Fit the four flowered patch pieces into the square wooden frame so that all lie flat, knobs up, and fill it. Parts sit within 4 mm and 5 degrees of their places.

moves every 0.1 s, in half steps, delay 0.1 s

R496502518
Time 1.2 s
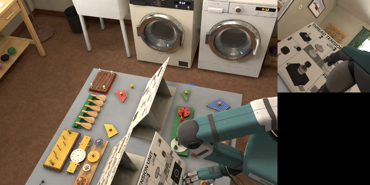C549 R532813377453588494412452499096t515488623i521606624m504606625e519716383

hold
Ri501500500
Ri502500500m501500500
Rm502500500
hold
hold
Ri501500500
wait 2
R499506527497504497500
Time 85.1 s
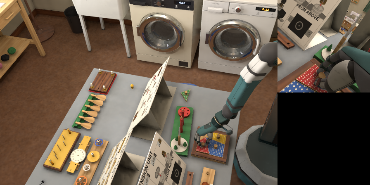C549 R552842443495596472400496506009t516535624i524559625m506558625e616712469

hold
R501500498500500500500
R500500500
hold
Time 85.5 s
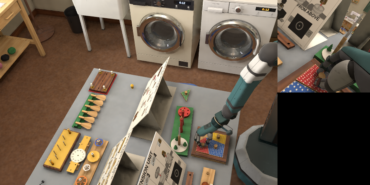C549 R552842443495596472400496506009t516536624i524559625m506559625e616713469

hold
Rt500503499m500499499
Rt500501500i500499500m500499500
Rt500499500i500501500m500501500
Rt500497500i500503500m500503500
Rt500495500i500506500m500506500
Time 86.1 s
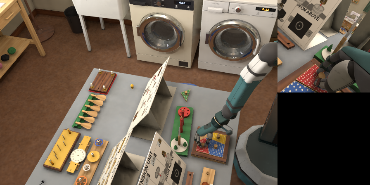C549 R552842443495596472400496506010t516535624i524560625m506559625e616713469

Rt500492500i500508500m500508500
Ri500505500
hold
R500496500
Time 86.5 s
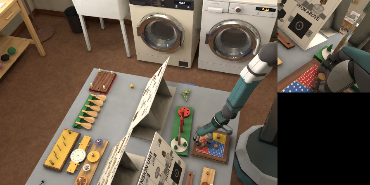C549 R552842443495596472400496506025t516528624i524567625m506567625e616713469

R500476500
R501458504t500497500i500503501m500502500
R502464526496508499500
R503480549493518496500t500494500i500505500m500505500
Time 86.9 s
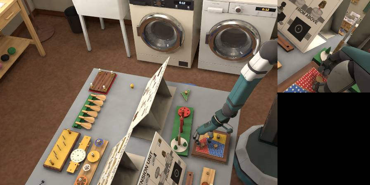C549 R552838443495596472400496506028t516526624i524568625m506568625e617708469

R501490568492524493500i500505500m500505500
R500494582492526493500t500495500m500505500
R498492596489532494500t500493500i500507500m500507500
R494490608487536494500t500495500i500505500m500505500
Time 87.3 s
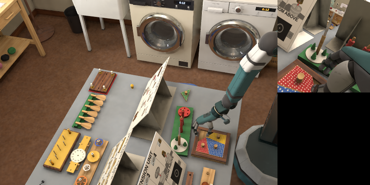C549 R552834457493594468403501523039t515520624i524574626m506574625e616704476

R490494613488538492500t500491500i500509500m500509500
R484496613488538492500t500495500i500504500m500504500
R478496613488538492500t500489500i500510500m500510500
R475498614487538494500t500496500i500504500m500504500
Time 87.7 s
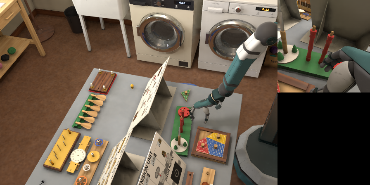C549 R550833480488591461413510549056t515512624i524582626m506583625e615701490

R472504615489536494500t500489500i500511500m500511500
R469506612490536492500t500495500i500505500m500505500
R468510603488534492500t500489500i500511500m500511500
R469512595489530494500t500494500i500506500m500506500
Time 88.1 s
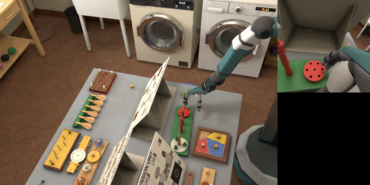C549 R543833503482588457431520569076t515502625i524592626m506592626e615704503

R472514585491526495500t500491499i499506500m500509500
R476512574493522496500t500493499i499506499m500507500
R481512559495518496500t500494499i500506499m500506500
R485510546496514499500
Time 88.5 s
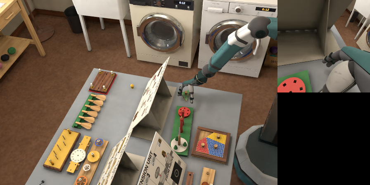C549 R536836520477586454447528580096t515491624i524602626m506602626e615712511

R491504527498508499500
R498502512
hold
hold
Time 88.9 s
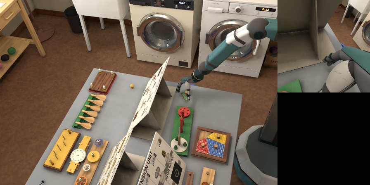C549 R534837527475585454453531583096t515489623i524603625m506605626e616715514

R502516501
R502532501
R502536501
R502530501
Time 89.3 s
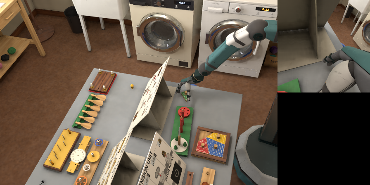C549 R534841527475585454453531583096t515489623i524603625m506605626e615719514

R509518503
R516506508500502500500
R528500516500504500500
R537500521500506500500
